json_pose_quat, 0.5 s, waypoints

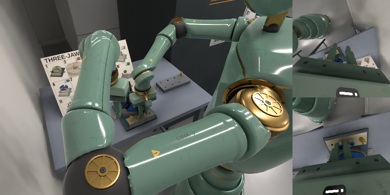R 410 37 63, -1 0 -100, 57 82 -1, 14. L 400 263 277, -1 0 -100, 96 28 -1, 28. Base. Camera 136 562 685, 33 -67 -67, -90 -44 0
{"right": {"position": [0.410, 0.037, 0.063], "rotation": [0.002, -0.299, -0.954, 0.002], "gripper": 0.014}, "left": {"position": [0.400, 0.263, 0.277], "rotation": [0.005, -0.600, -0.800, 0.004], "gripper": 0.028}, "base": [0.000, 0.000, 0.000]}

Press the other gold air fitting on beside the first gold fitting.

{"right": {"position": [0.410, 0.036, 0.058], "rotation": [0.002, -0.298, -0.954, 0.002], "gripper": 0.000}}
